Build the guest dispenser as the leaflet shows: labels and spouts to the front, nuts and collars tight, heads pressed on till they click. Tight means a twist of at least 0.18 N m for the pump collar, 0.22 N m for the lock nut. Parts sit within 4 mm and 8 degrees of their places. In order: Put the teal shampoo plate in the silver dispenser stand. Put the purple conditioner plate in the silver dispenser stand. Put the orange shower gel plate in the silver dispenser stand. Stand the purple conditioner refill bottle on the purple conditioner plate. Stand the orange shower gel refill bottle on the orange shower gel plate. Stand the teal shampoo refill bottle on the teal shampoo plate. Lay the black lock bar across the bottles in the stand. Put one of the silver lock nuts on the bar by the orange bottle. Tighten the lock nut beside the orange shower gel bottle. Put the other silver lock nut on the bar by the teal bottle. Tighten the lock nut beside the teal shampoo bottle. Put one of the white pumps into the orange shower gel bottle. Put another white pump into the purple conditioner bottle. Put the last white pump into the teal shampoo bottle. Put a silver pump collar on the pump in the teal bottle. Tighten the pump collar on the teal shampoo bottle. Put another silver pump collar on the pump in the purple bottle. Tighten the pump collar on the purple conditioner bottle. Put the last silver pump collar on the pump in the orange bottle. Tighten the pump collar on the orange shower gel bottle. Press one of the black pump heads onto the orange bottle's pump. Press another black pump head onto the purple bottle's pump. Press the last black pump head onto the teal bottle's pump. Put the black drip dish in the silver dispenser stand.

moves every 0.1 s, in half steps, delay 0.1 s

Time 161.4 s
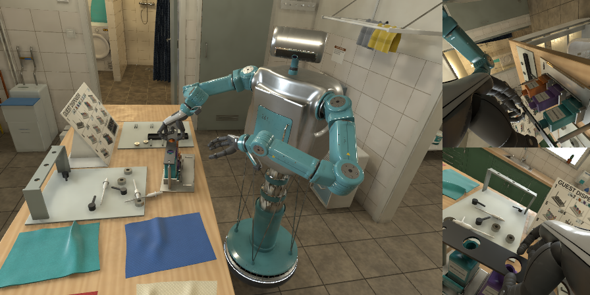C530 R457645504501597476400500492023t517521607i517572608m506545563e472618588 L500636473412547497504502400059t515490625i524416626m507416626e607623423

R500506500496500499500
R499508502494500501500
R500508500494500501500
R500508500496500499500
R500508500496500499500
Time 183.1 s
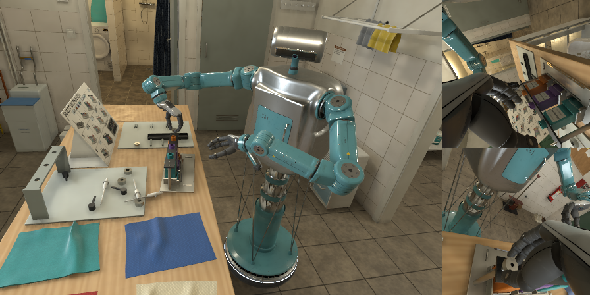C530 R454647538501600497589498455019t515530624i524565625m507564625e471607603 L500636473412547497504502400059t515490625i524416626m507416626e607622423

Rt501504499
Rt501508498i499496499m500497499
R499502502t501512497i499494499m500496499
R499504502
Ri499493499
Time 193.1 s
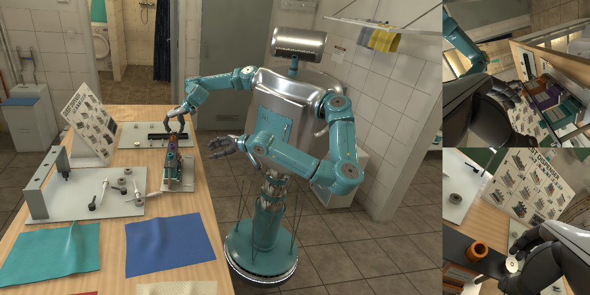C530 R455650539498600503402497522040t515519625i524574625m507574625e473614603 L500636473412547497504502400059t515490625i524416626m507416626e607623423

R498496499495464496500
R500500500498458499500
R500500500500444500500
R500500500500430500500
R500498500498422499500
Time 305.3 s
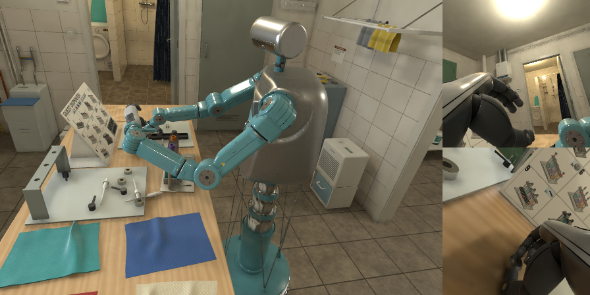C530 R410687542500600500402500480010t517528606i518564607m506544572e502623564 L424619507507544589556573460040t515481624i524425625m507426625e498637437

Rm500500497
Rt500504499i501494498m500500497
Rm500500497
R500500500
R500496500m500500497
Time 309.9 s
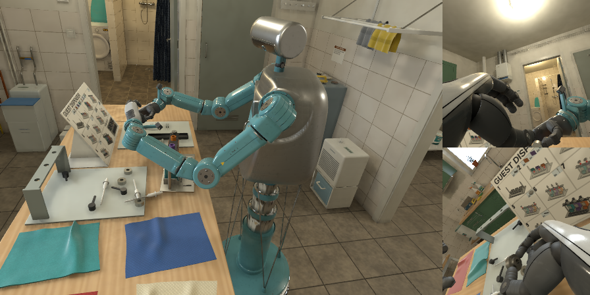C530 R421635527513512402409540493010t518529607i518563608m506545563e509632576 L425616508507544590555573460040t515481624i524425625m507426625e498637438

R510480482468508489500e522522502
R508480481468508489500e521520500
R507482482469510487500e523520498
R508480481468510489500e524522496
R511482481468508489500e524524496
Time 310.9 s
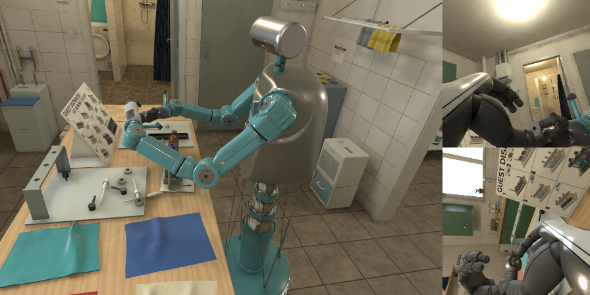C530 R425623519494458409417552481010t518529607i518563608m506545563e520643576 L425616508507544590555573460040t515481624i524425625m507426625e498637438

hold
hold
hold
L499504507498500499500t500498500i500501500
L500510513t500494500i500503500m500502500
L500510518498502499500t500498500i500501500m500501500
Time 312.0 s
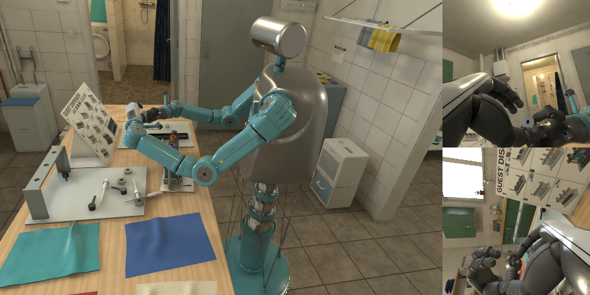C530 R425622518493456411417553480010t518529607i518563608m506545563e521643576 L425619513509546589555572457036t515478624i524427625m507427625e497637441

L501504508498500499500
hold
hold
hold
L502500504t500499500i500501500
L502502510i500502500m500501499
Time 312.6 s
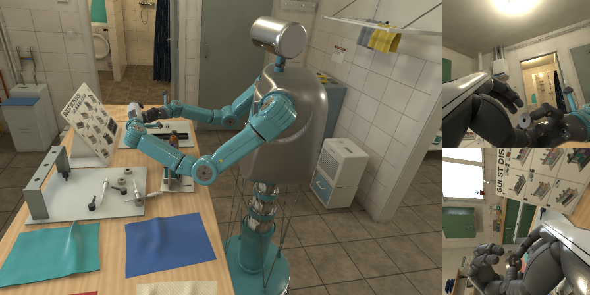C530 R425622518493456411417553480010t518529607i518563608m506545563e521643576 L425620515509546588555571457038t515480624i524426625m507427626e496637442

L501504511t500496500m500503499
L498506509t500499500m500502500e497496497
L498504509t500497500i500501500m500502500e497496495
L501504508t500492499i499505499m500504499
Lt500500501i500501500m500499500
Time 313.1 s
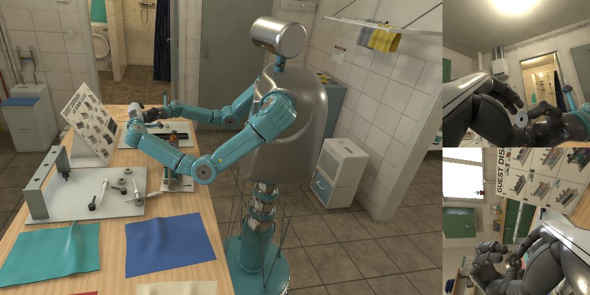C530 R425622518493456411417553480010t518529607i518563608m506545563e521643576 L425621518509547588555571457033t515477624i524428625m507429625e496636442

Lt500502500i500499500
L499500502
Lm500499500
L500500500t500501500
Li500501500m500501500
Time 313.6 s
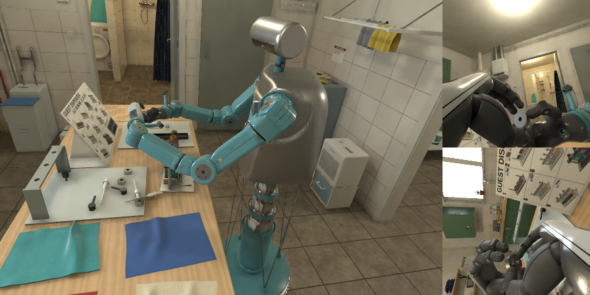C530 R425622518493456411417553480010t518529607i518563608m506545563e521643577 L425621519509546588555571457034t515477624i524429625m507428625e496636443

L500502500t500495500i500502500m500502500
Lt500498500i500501500
Lt500497500i500501500
Lt501490498i500505499m500505499
Lt499500500i500500501m499500500
Lt500493498i500503499m500504499
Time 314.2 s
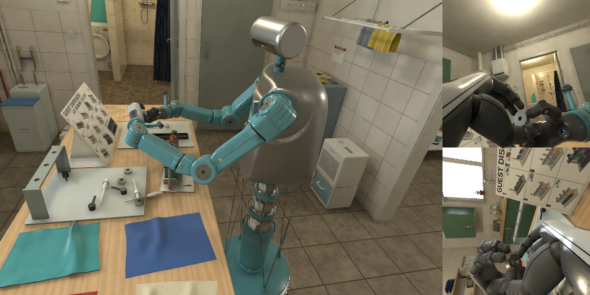C530 R425622518493456411417553480010t518529607i518563608m506545563e521643577 L425622519509546588555571457024t516472624i524432625m507432625e496636443

Lt499503501i500500501m500499501
Lm500499501
L498500499t500498500i500502500m500501500
Lt501488497i499507498m500506498
Lt502480494i499510497m500510496
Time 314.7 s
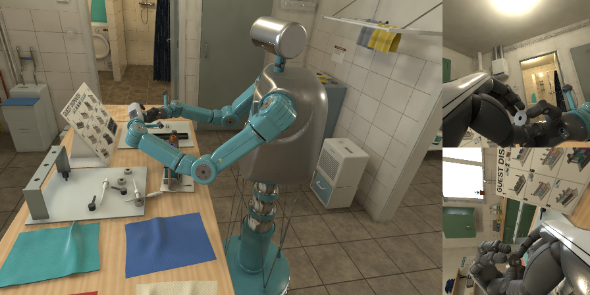C530 R425622518493456411417553480010t518529607i518563608m506545563e521643577 L425622519509546588555571457024t515472624i524434625m506433625e496636443

Lt502481494
Li499509498
Lt501489497i499506498m500503499
hold
hold
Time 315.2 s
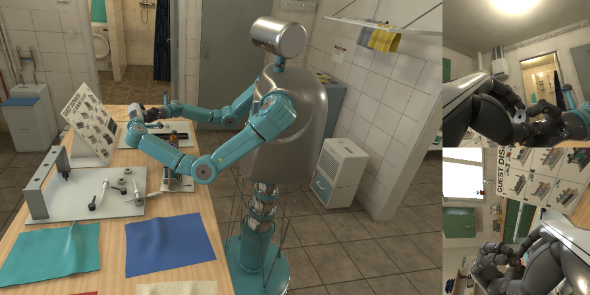C530 R425622518493456411417553480010t518529607i518563608m506545563e521643577 L425622519509546588555571457018t515469623i524436625m506436624e496636443

Rt499502498i500498499 Li499506499
Rt499500500i500499500
Rt500499500i500501500
Rt500498500i500502500
Rt500497501i500502500
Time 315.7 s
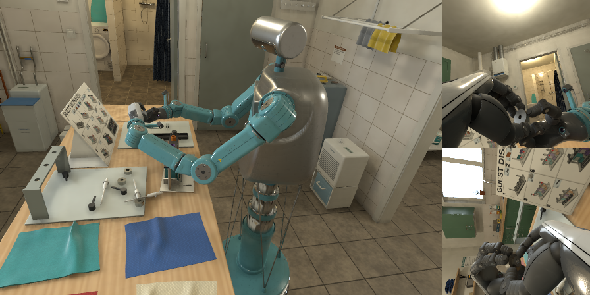C530 R425622518493456411417553480012t518528607i518565608m506545563e521643577 L425622519509546588555571457018t515469623i524436625m506436624e496636443

Rt500496500i500503500 Lt501488497i499507498m500505499
Rt499493501i499507500m500499504
Rt499495500m500498507
Rt499497499m500498508
Rm500500506
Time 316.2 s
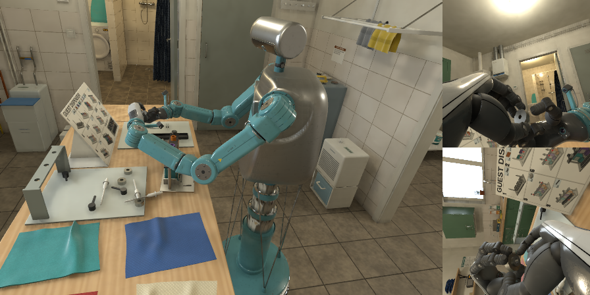C530 R425622518493456411417553480021t517521607i517572608m506543568e521643577 L424622519509546588555571457017t515469624i524436625m507436624e496636443

Rm500501505
hold
hold
R501504508 L499496492
R503510518e506500518 L498492483
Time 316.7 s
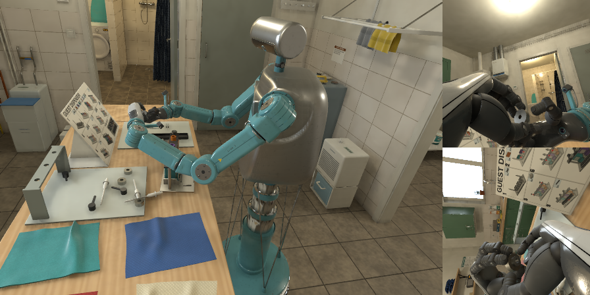C530 R425622518493456411417553480022t517521606i517572608m506544574e521643577 L425622519509546588555571457017t515469624i524436625m507436624e496636443

R506514531e508500530 L498488475
R508516538502500501500e510500532 L497486472
R508514538503500505500e510500532 L500486469
R508508538505502509500e509498533 L502488470498500499500
R512500542510504516500e513500532 L505494478493494496500
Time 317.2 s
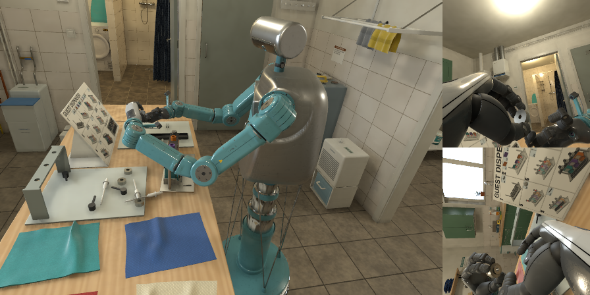C530 R427626527494457410416551482022t517521606i517572608m506544574e523643583 L424618511509547588555571457017t515469624i524436625m507436624e496635439

R517496545515504523500e518502528 L508496484487488494500
R523492550517504530500 L511500483481484492500
R526490553518504531500 L512502479478482492500t502488497i498508498
R526492553518506531500 L515504479476480491500t502486496i498509498m499506498
R526494553518506531500 L518504481475480489500t503484495i498510497m499507498
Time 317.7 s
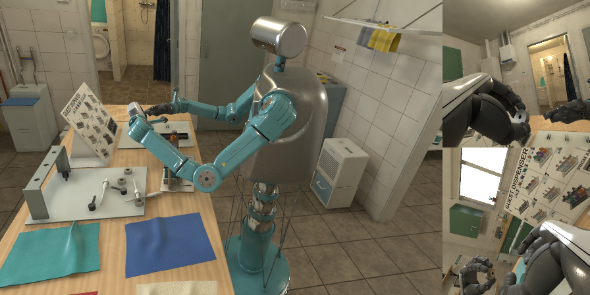C530 R432625539498469405406532491022t517521606i517572608m506544574e527644591 L426619506502559580565560454017t515469624i524436625m507436624e499635429

R526492553518504531500 L517504483475480489500t503483495
R526490553518504531500 L517506483476480491500t502484495i499509497m500506498
R524490552518504531500 L517506483476480491500t502486495i499508497m500504498
R523490550518504531500 L515506482475480489500t501487496
R526492547518506531500 L515504482474480491500t501488497i498507498
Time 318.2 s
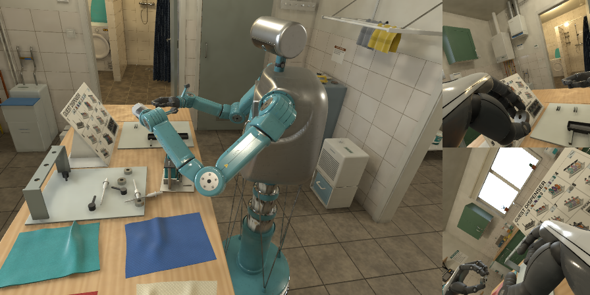C530 R439623553500486401400505499022t517521606i517572608m506544574e534645597 L431621501494576565579543456017t516468624i524436625m506437624e500632419

R528492544518506531500 L515506482474480491500t501487496i498508497
R532496537517504530500 L517506483475480489500t502485495i498509497m501505498
R534498528517504530500 L514504483475480489500
R536502522518504531500 L514506483475480489500
R538502516517504533500 L517506483475478489500t501484495i499510497m500506498
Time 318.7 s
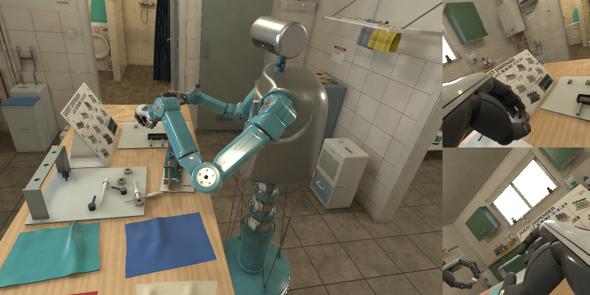C530 R447623563496502400403476503022t517521606i517572608m506544574e540646601 L435623495491589544589526464017t516469624i524436625m506437624e498628416

R542504509518504531500 L517508483475478489500t501483495
R544508503518504531500 L516508484475480489500
R544510500518506531500 L516508484474480491500t502484495
R544512500518506531500 L516508484474480491500
R544512500518504531500 L516508484475480489500t502486496i498509498m500505498
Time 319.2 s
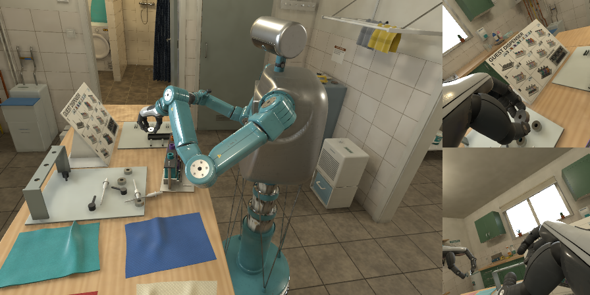C530 R458625565488518402414449501022t517521606i517572608m506544574e549650599 L439626490493598521597511478016t515468624i525436625m506437624e493623419

R544512500517504530500 L517508486475480489500t502487496i498508498
R545510499517504530500 L517510486476478491500t502490497i498507498m500504499
R547510500518504531500 L518510484481476492500t501489497i498508498e483482511
R547510500518504531500 L520512480490472494500t501490497i498507498m500503499e490480497
R547508500518504531500 L521510478497470497500e495480488
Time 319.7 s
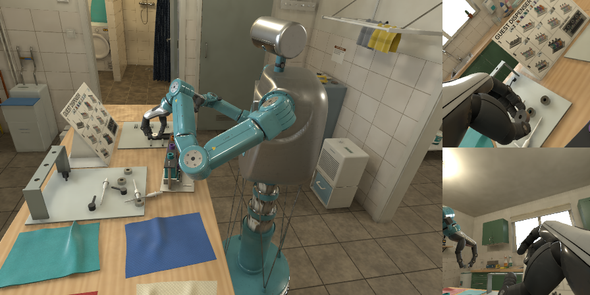C530 R470628566477529407432427494022t517521606i517572608m506544574e560654595 L444628485500600501600500498017t516469624i524436625m506437625e488619424

R548508496518504531500 L524512478500468500500t501495498i499505498m500501499e495474481
R546510494518504531500 L525514479500466500500e489454473
R545512496518504531500 L525514479500466500500e486436470
R544512498517504530500 L524514478498466499500t501489497i499507498m500503499e488430471
R545514499517504530500 L522514477500466497500t502483495i498509497m500506498e488434480
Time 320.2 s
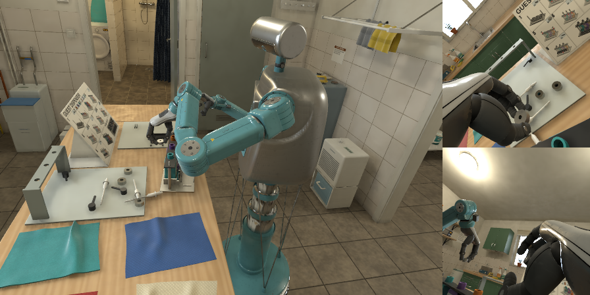C530 R481631565463536414454413483022t517521606i517572608m506544574e570656590 L450632479499600500596501528018t516470624i524436625m506437624e486609418

R547514500520504529500 L522514477501466498500t502481494i498510497m500507497e489438485
R543514502518504528500e538500485 L522514480501466498500i498511497e489442491
R537510500514504524500e538492495 L524512481500466500500e490442499
R527506499510502519500e533492504 L525512482500466500500e492448504
R517504498508502512500e522494508 L523514482500468500500e492458506
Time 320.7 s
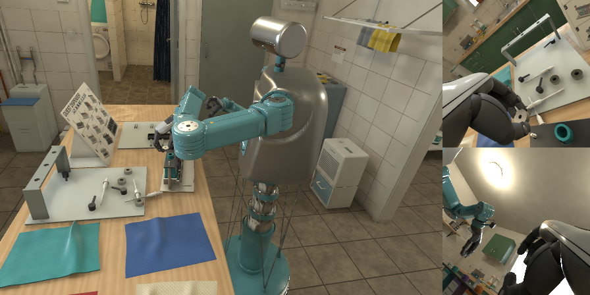C530 R492634565450537421476407471022t517521606i517572608m506544574e581656585 L457636473499600500583500556016t516468624i524436625m506437624e483593415

R507502498e510496506 L517516486498474499500e494472510
L511518491496478499500e493484515
R500500500 L507522498496482499500t501486496i498509497m500505499e489490522
L503524503494486498500t501489497i498508498m500503499e488492527
L499524504494488498500e489496525
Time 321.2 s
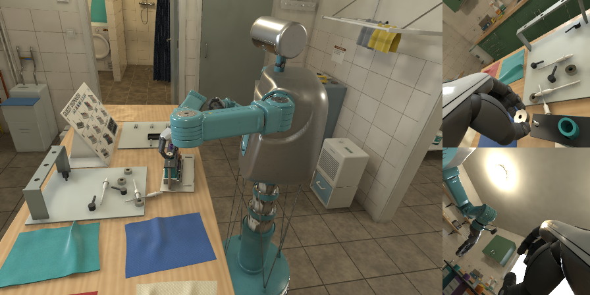C530 R493635565449537423479407469022t517521606i517572608m506544574e584655586 L460641471500600498569502572017t515468624i524436625m506437624e481586418

L497518503494492501500t501489497e492496519
L500512500497496500500t501490497i499507498e497498510
Lm500503499
hold
hold
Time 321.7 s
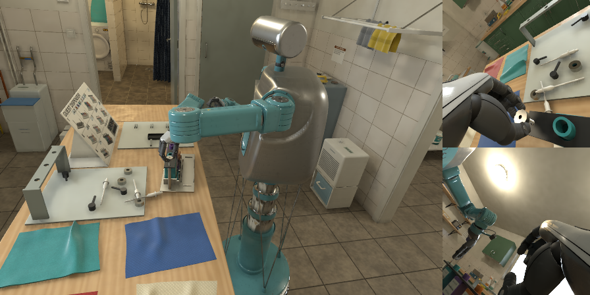C530 R493635565449537423479407469022t517521606i517572608m506544574e584654586 L460644471501600495565504576017t515469624i524436625m506437624e480585422

hold
L497500500
L496500499e499488502
L497502500e497484503
L499502502e498484506
L499502502e499486504
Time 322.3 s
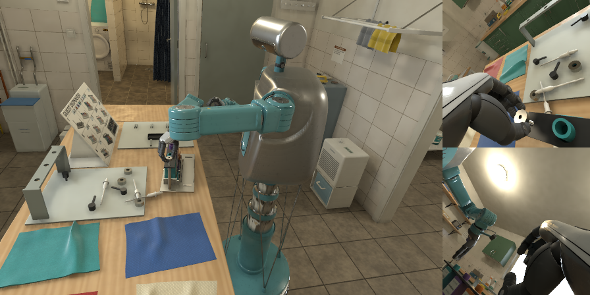C530 R493635565449537423479407469022t517521606i517572608m506544574e584655586 L459645471501600495565504576017t515469624i524436625m506437624e479584422

L500502500e500488503
Le499492502
hold
hold
hold
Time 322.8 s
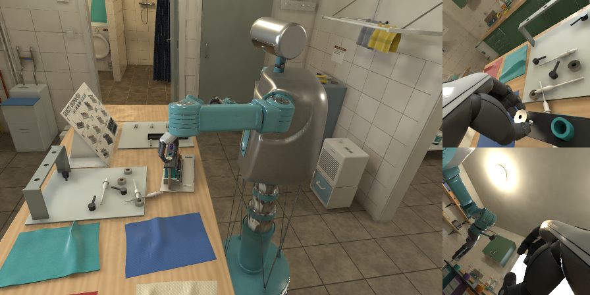C530 R493635565449537423479407469022t517521606i517572608m506544574e584655586 L459645471501600495565504576017t515469624i524436625m506437624e479581423

hold
L500502500
L500504500e500490503
L501504498e500484503
L501504498e499484504
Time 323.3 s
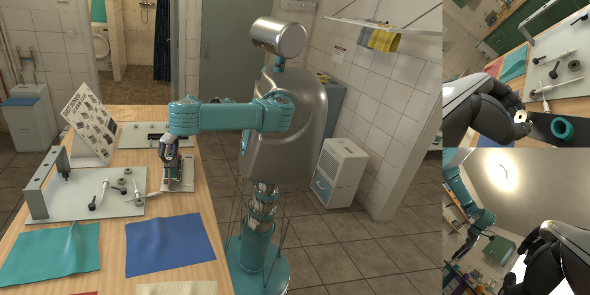C530 R493635565449537423479407469022t517521606i517573608m506544574e584655586 L459645471501600495565503576017t515469624i524436625m506437624e479580423

L500506500e499488504
L499504502e499488507
Le499490504
hold
L500500500
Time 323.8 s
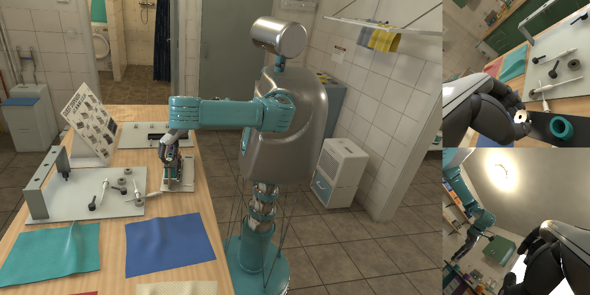C530 R493635565449537423479407469022t517521606i517572608m506544574e584655586 L459647471501600495565504576017t515469624i524436625m506437624e479577424

hold
hold
L500502500
L500504500e500490503
L500506500e499484507
L501506498e499486507
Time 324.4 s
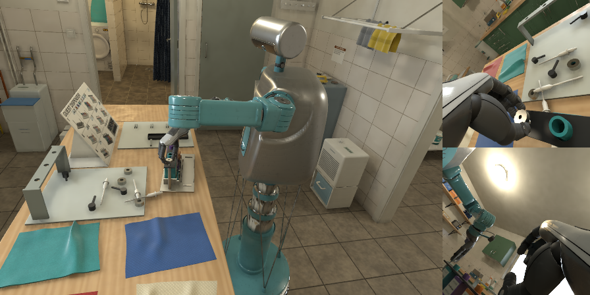C530 R493635565449537423479407469022t517521606i517573608m506544574e584655586 L459647471501600495565503576017t515469624i524436625m506437624e479576424

L501508498e499496504
L498506499
L500506500
L500504500
hold
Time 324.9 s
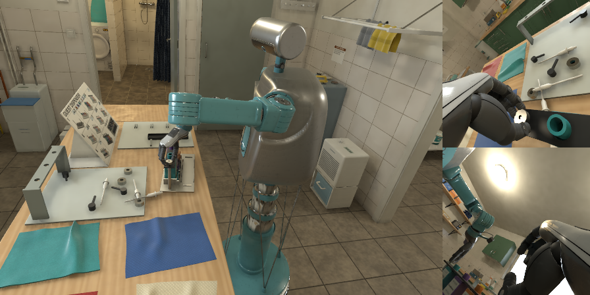C530 R493635565449537423479407469022t517521606i517572608m506544574e584655587 L459649471501600495565503576017t515469624i524436625m506437624e478575426

hold
hold
L500504500
L499508502
hold
L500504500t502489497i498508497
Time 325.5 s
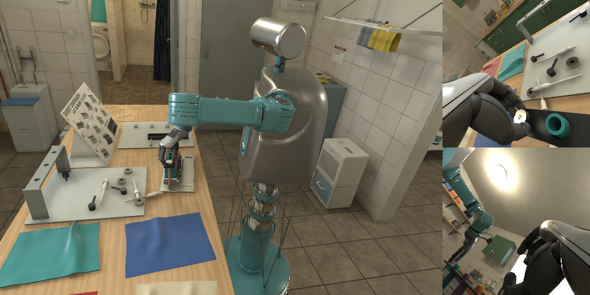C530 R493635565449537423479407469022t517521606i517572608m506544574e584655586 L459649471501600495565504576017t515469624i524436625m506437624e478576426

Lt502486496i498509497m500504499
Lt502484495i498510496m500505498
Lt502483495i499511497m500506498
L500502500503504500500t502482495
L498500499510510501500t503481494m500507498
L497500497510518501500t503481493i498512496m500507497
L498502499507526501500t503480493m500508497
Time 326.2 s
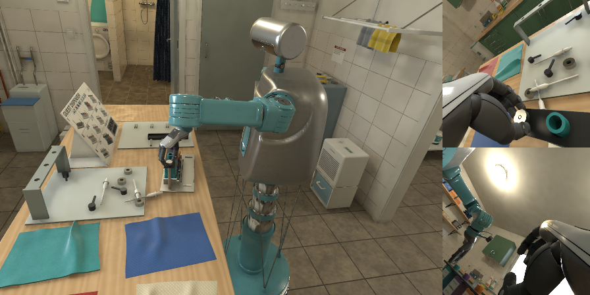C530 R493635565449537423479407469022t517521606i517572608m506544574e584655586 L459649471500600499569501573016t515468624i524437625m506437624e479575424

L497502500503522500500m500507497
L497502500500512500500
hold
hold
L499502502500510500500
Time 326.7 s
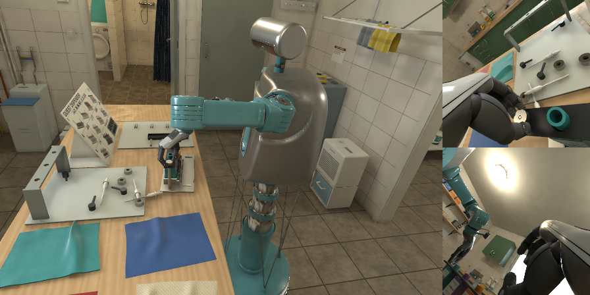C530 R493635565449537423479407469022t517521606i517572608m506544574e584655586 L459649471500600500577500563016t516469624i524437625m506438624e481575419

L499502502500522500500
L497502500500536500500e513490475
L497502500500546500500e519488461
L497502500502552501500e524490455
L497502500503552500500
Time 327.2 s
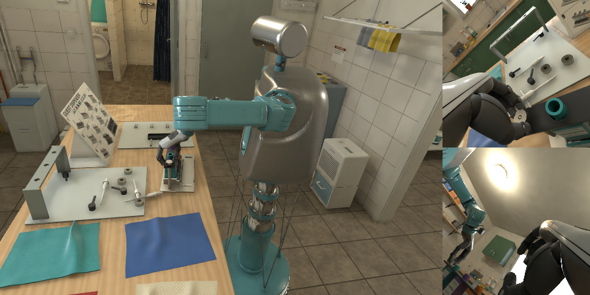C530 R494635565449537423479407469022t517521606i517572608m506544574e584654586 L459649471500600500592500540016t516469624i524437625m506438624e483573415

L497502500501552498500
L499502502500552500500
L499502502500552500500
L499502502500552500500e535514451
L500502500500552500500
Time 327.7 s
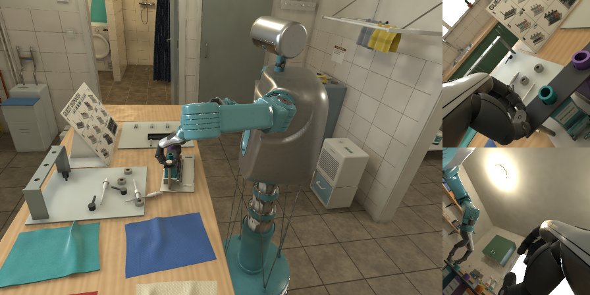C530 R493635565449537423479407469022t517521606i517572608m506544574e584655586 L459649471500600500600500494016t516469624i524437625m506438624e491573403

L500502500500552500500e537518458
L500502500500552500500e535516461
L499502502502550501500
L499502502502542501500
L499502502501530498500
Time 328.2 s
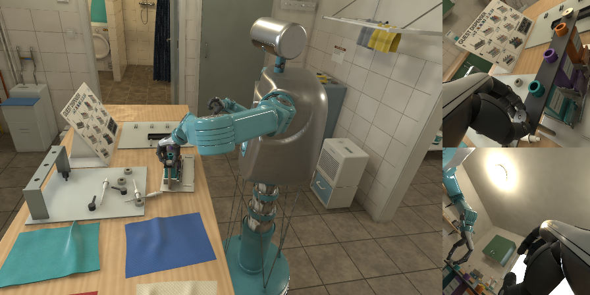C530 R493635565449537423479407469022t517521606i517572608m506544574e584655586 L459649471499600500587500451016t516469624i524437625m506438624e500576393

L500502503501516498500
hold
hold
L502502501500512500500
L502504501500528500500e508508494
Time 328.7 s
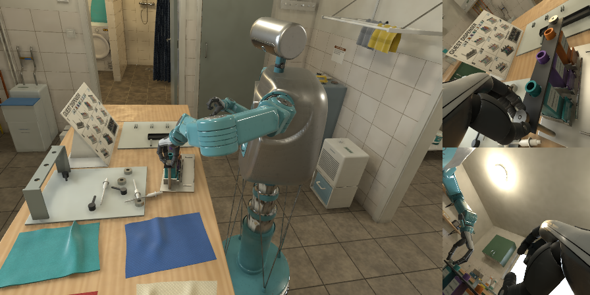C530 R493635565449537423479407469022t517521606i517572608m506544574e584655586 L459649471500600500581500441016t516469624i524437625m506438624e502576391

L502504501498544499500e509510492
L502504501498556499500e505510494
L502504501500562500500e497502503
L500502500500562500500t502479492i497512496m500506498e493502505
L500502500500562500500
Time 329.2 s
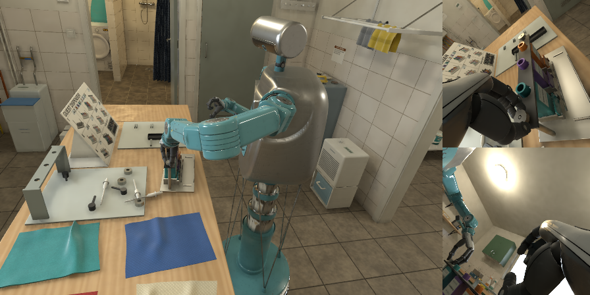C530 R493635565449537423479407469022t517521606i517572608m506544574e584655586 L459649471500600500547500412016t516469624i524437625m506438624e503577390

L502502501501562498500
R500500500 L502502501501564498500
L502502501500564500500
L502502501500564500500
L502502501498562499500
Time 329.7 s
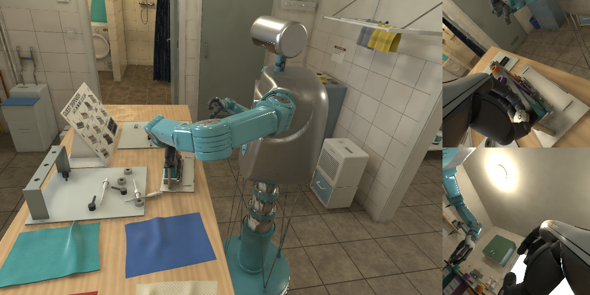C530 R493635565449537423479407469022t517521606i517572608m506544574e584654586 L459649471499600501492501400016t516468624i523437625m506438624e499581394

L500502500498562499500e462506539
L502502501498564499500e461502543
L502502501498564499500t501480493e464504546
L502502501498564499500e466506547
L503502500498564499500e466504550
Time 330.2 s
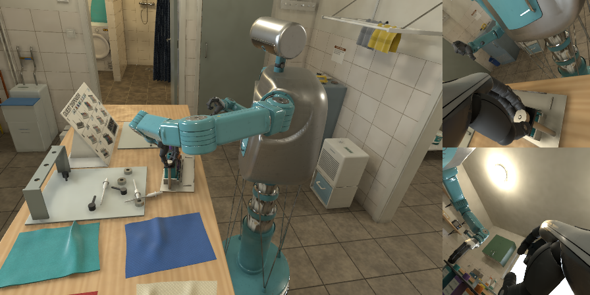C530 R493635565449537423479407469022t517521606i517573608m506544574e584655586 L459649471500600501440501420016t516468624i523437625m506438624e490583403

L502500501497564500500e469502550
L502500501499562502500e472500549
L503502500499562502500e475502549
L503502500497564500500e477500549
L503502500498564499500e479492550
